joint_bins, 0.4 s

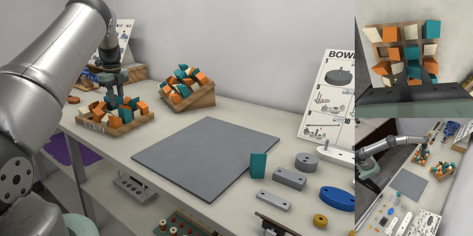R joints 32 62 26 52 -25 70 -41, 689 -249 76, -1 0 -100, 52 -85 0, 31. Torso joints 544. Base. Camera -256 -128 406, 85 -34 -41, -38 -92 -4

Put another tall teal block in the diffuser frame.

128 129 128 128 128 127 128 104 128 128 128 128
